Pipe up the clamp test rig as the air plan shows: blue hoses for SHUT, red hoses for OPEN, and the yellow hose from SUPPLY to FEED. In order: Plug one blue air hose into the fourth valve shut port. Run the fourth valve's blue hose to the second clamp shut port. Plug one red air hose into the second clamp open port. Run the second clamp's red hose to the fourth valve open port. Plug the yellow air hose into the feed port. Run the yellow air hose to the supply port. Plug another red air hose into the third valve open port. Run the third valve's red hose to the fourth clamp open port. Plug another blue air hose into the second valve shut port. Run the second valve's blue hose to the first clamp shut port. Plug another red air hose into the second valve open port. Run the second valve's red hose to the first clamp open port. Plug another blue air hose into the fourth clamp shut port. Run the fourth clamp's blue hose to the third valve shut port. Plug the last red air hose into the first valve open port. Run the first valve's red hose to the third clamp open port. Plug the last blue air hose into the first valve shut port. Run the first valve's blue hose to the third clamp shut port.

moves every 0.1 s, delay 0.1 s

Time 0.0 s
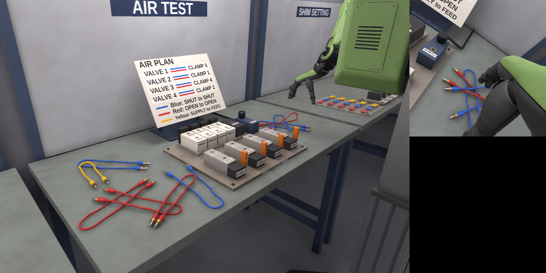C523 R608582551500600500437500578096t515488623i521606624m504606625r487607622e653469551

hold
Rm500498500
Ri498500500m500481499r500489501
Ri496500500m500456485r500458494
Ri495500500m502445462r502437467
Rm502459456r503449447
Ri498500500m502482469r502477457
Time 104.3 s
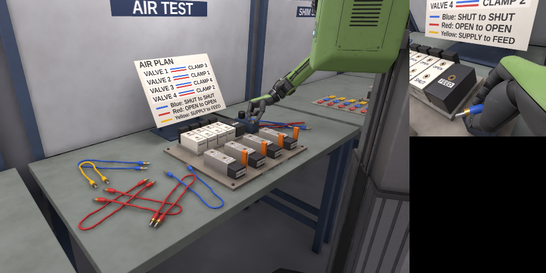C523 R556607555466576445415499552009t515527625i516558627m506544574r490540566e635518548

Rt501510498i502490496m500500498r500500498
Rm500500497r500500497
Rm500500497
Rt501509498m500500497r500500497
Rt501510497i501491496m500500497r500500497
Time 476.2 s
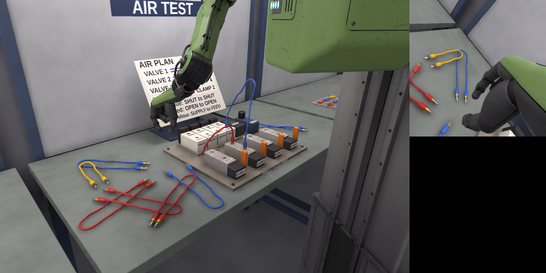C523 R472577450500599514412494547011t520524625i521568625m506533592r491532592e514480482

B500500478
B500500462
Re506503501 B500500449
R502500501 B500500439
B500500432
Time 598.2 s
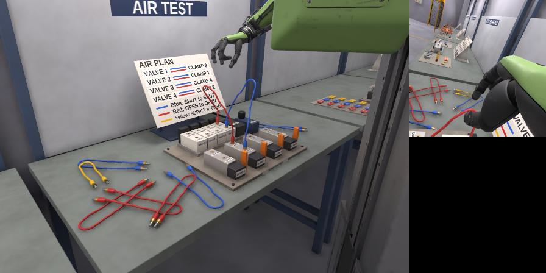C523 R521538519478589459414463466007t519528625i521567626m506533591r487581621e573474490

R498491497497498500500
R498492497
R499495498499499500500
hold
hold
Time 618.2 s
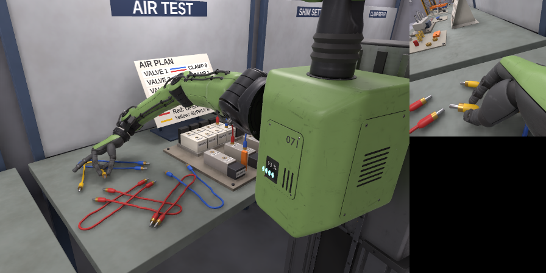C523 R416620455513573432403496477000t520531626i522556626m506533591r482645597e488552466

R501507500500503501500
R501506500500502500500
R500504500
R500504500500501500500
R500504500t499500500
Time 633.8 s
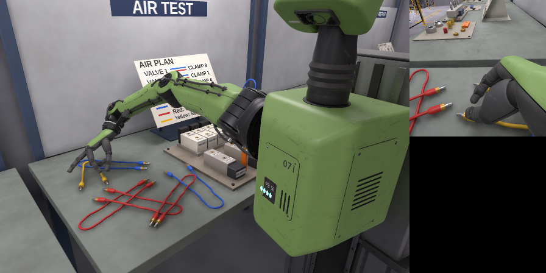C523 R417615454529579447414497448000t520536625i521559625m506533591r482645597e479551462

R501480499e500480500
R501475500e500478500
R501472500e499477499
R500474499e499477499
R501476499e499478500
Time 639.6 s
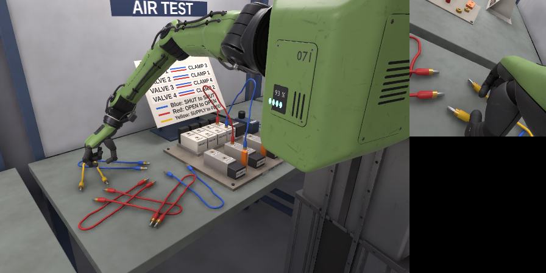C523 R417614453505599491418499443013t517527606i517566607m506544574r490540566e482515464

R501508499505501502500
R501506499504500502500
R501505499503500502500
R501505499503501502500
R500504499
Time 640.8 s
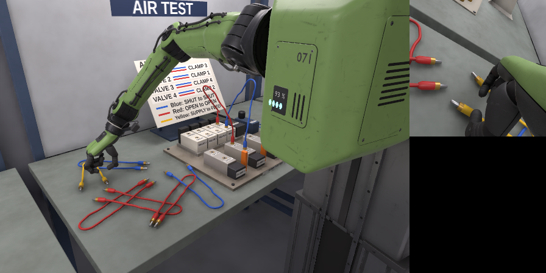C523 R417618453501600499417500444013t517527606i517567607m506544574r490540566e483516465

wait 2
R501501499501500501500
R502502498
R502502498500501501500
R501501499
hold
R500500499
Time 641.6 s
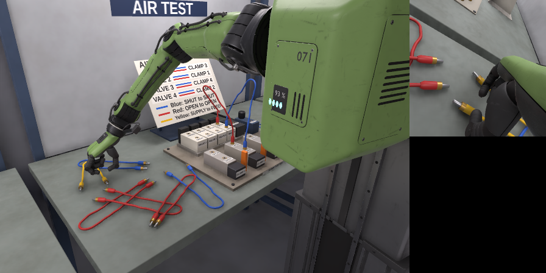C523 R418619452499600500417500445013t517527606i517567607m506544574r490540566e484517465

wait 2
R500501500
R500505500e500505500
R500512500e500511500
R500516500e500516500
R500515500e499515500
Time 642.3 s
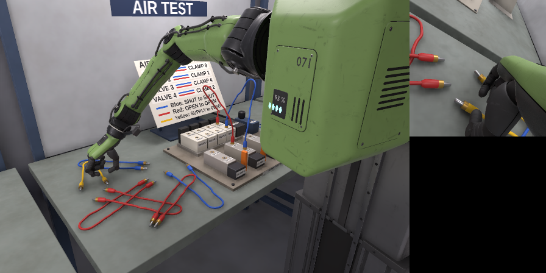C523 R418622452499600500417499445013t517527606i517567607m506544574r490540566e484520465

R500509500
R500502500501500500500
hold
hold
hold
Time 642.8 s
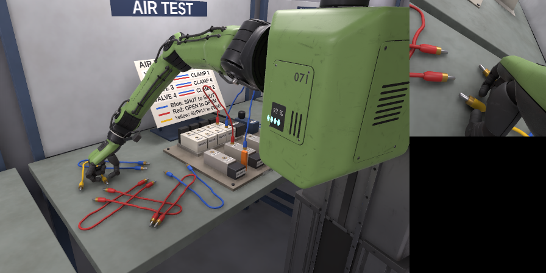C523 R418626452499600501417500445013t517527606i517567607m506544574r490540566e484523465

hold
hold
R500500499
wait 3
R500502500500500501500
R500503500501501502500
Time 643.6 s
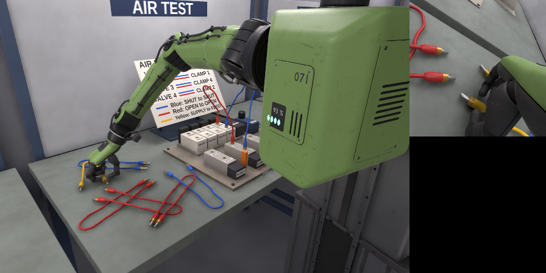C523 R418626452499600501417500445013t517527606i517567607m506544574r490540566e484523465

R501503500501502502500
R501502499501501502500
R501502499501501502500
R500503500501501502500
hold
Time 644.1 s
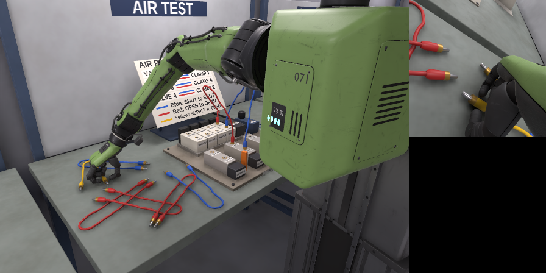C523 R418628452496600502416498446013t517527606i517567607m506544574r490540566e486525466

hold
hold
R500501500500500501500
R499501501501501502500
R499501501
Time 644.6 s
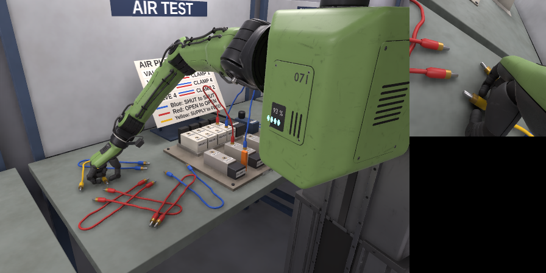C523 R418628452494600503415496447013t517527606i517567607m506544574r490540566e487527466

hold
Rt500500501
hold
Rt500504501i500496501
hold
Rt500504500i500495500
Ri500495500
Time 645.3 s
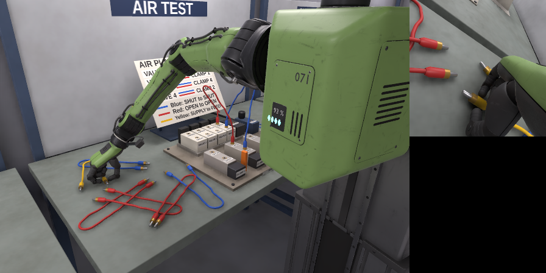C523 R417628452493600504415496448009t517530606i517565608m506544574r490540566e488527467

Rt500502500i501495500
R501501500i500495500
Rt500502500i500495500
Rt500499500i500499500
Rt501501499i501498499m500500499r500501499
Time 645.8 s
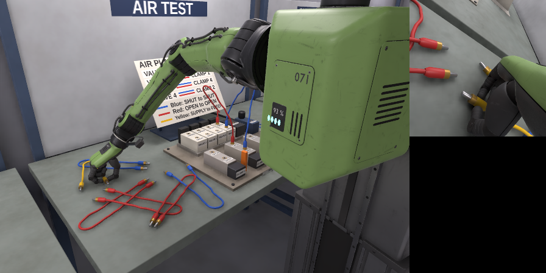C523 R417628452493600504415496448004t517533606i518559608m506544574r490540566e488527467

Rt501502498i501497498m500500497r500500497
Rt501504499
Ri500496499m500500497r500500497
Rm500500497r500500497
Rm500500497
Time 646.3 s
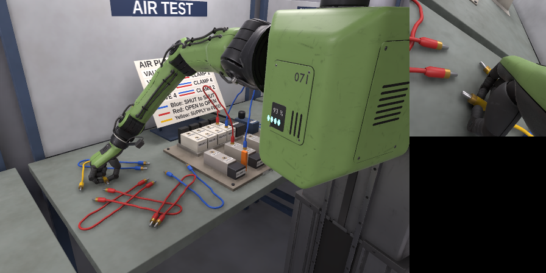C523 R417628452493600504415496448003t518533606i519559607m506544571r490540563e488527467

Rm500500497r500500497
R500496500e500496500
R500488500m500500497r500501498e500488500
R500480500e500481500
R501478500e500478500
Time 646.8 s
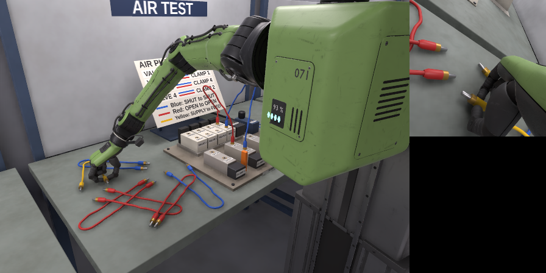C523 R417626452493600504415496448003t518533606i518558608m506544566r490540559e488525467

R501481500m500501499r500501499e501482500
R501489500
hold
hold
hold
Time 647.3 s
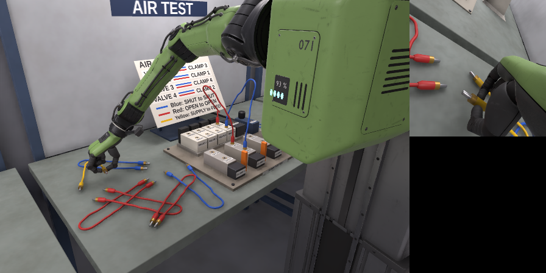C523 R418618452493600504415496448003t518533606i518558608m506545564r490542558e488517467

hold
hold
hold
hold
hold
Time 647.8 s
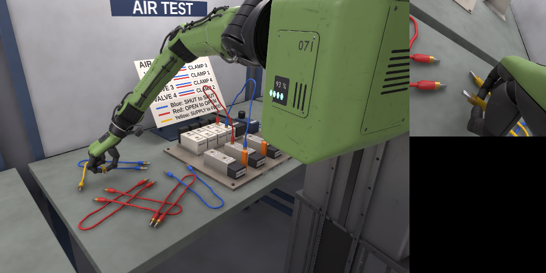C523 R418618452493600504415496448003t518533606i518558608m506545564r490542558e488517467

hold
hold
hold
hold
hold
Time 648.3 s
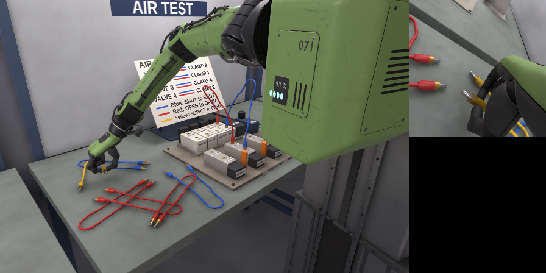C523 R418618452493600504415496448003t518533606i518558608m506545564r490542558e488517467

hold
hold
hold
hold
hold
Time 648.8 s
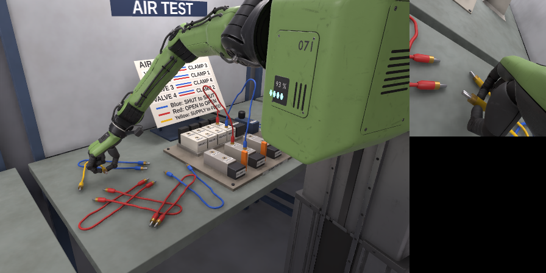C523 R418618452493600504415496448003t518533606i518558608m506545564r490542558e488517467

hold
hold
Rt499504498i501495497
Rt500507496i502492495
Rt500510495i502490494r500501499
Rm500500499
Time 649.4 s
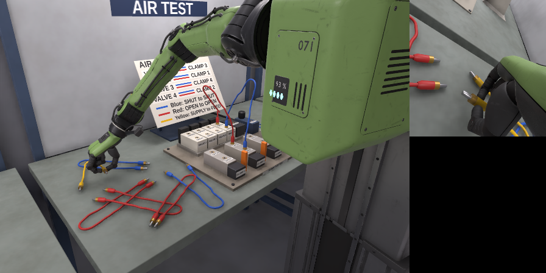C523 R418618452493600504415496448003t517534606i519558607m506545564r490542558e488517467

Rt501510496i502490495r500501499
hold
Rr500500499
hold
hold
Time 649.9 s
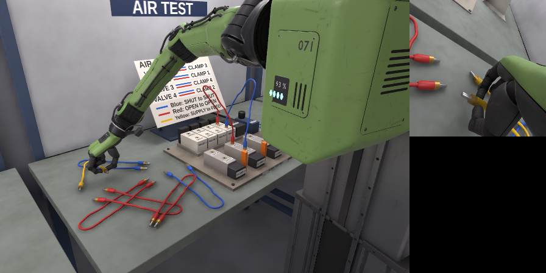C523 R418618452493600504415496448002t517534606i520557607m506545563r490543556e488517467

hold
hold
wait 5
R500497499t502510495
R500491499e500492500
R500484500e500485500
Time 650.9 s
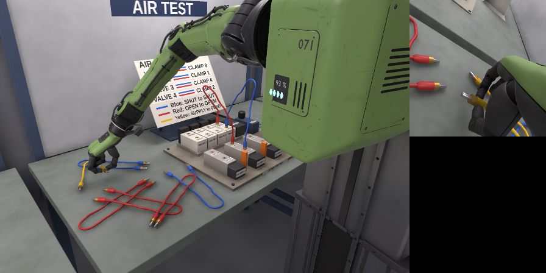C523 R417618452493600504415496448002t517534606i520557607m506545563r490543556e488517467

R501479500e499480500
R501474500e498476499
R501471499e496474499
R501472499e497476499
R502475500e499478500
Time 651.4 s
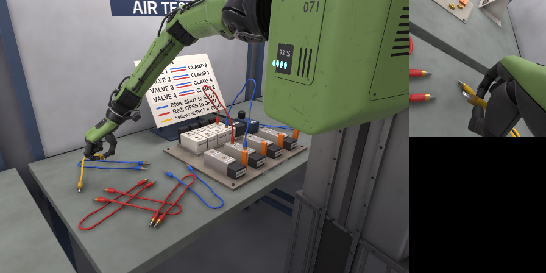C523 R417605452494600503415497447002t517534606i520557608m506545563r490543556e487505466

R503475500e500478500
R503474500t503510495e499478500
R502474499e499478500
R502475499e500478500
R503475500e500478500
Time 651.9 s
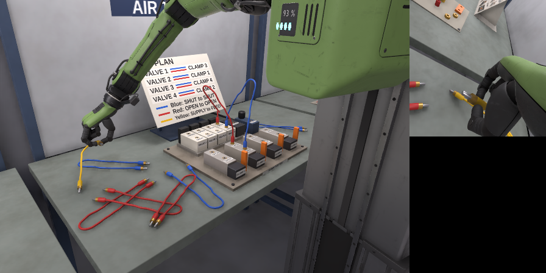C523 R417593452494600503415497447002t518534606i520557608m506545563r490543556e487492466

R503475500e500478500
R503477500e501479500
R502481499e504482501
R502487499
hold
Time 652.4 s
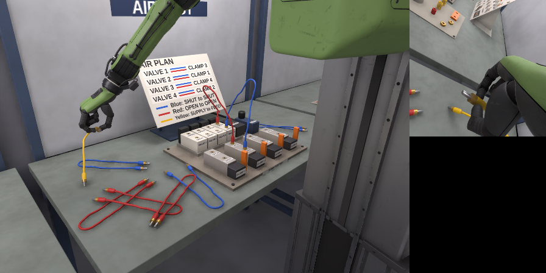C523 R417581452493600504415496447002t518534606i520557608m506545563r490543556e488481467

hold
hold
hold
hold
hold
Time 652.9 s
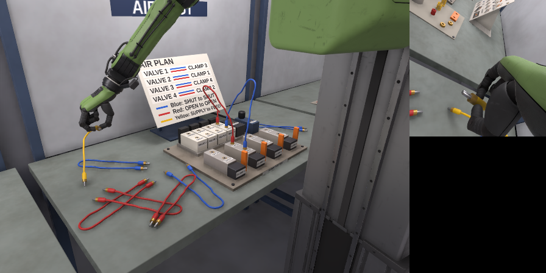C523 R418581452493600504415496448002t518534606i520557608m506545563r490543556e488480467

hold
hold
hold
hold
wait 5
R500503500e500503500
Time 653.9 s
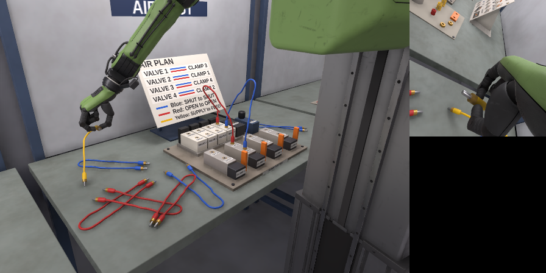C523 R418581452493600504415496448002t518534606i520557608m506545563r490543556e488480467

R500508500e500509500
R500514500e500514500
R499519500e500519500
R499523500e501523500
R499527500e504526501
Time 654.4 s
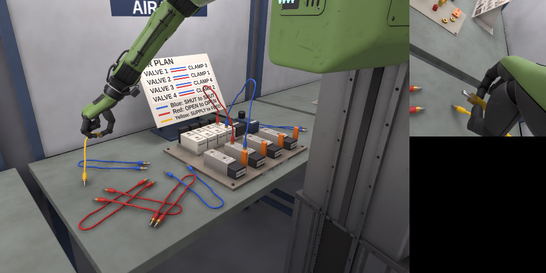C523 R418588452493600504415496448002t518534606i520557608m506545563r490543556e488485467

R499527499e504525501
R499526499e502524501
R498524500e500522500
R498525500t503510495i500490494e501523500
R498524500e501522500
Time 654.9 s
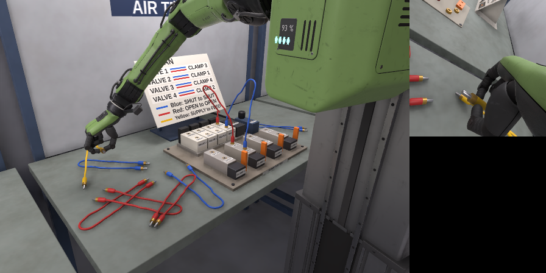C523 R418601452492600504415495448002t518534606i520557608m506545563r490543556e489499467

R498524499e500522500
R498524500e500522500
R498525500e501523500
R498525500e501523500
R498524499e500522500
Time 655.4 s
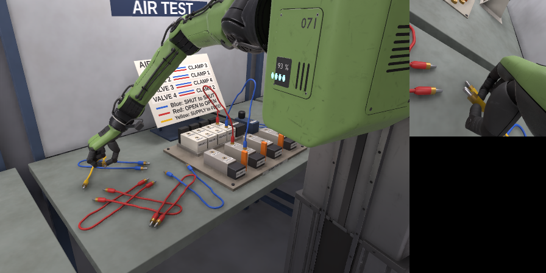C523 R418614452492600504415495448002t521534606i518557607m506545563r490543556e489512467

R498524499e500522500
R498524500e500522500
R498522500t500510496i502490495e499521500
R498517500e496517499
R498511500e497511499
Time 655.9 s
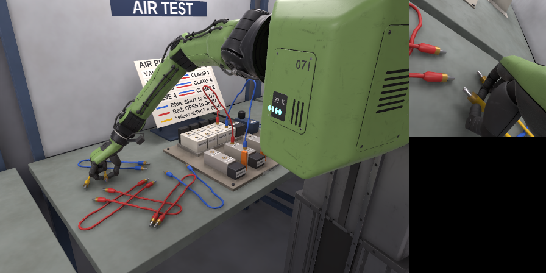C523 R418626452493600504415496448002t520534606i518557608m506545563r490543556e489524467

hold
hold
hold
hold
hold
Rt499507497i501492496
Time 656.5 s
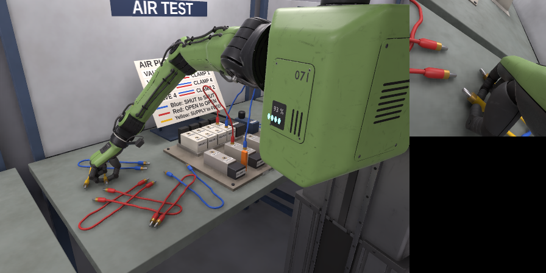C523 R417628452493600504415496448002t520534606i518557608m506545563r490543556e488526467

Rt500503499i501497499
Rt500499500i500501500
Rt501498500i500502500
Rt500497500i499503499
Rt500496500i499504499
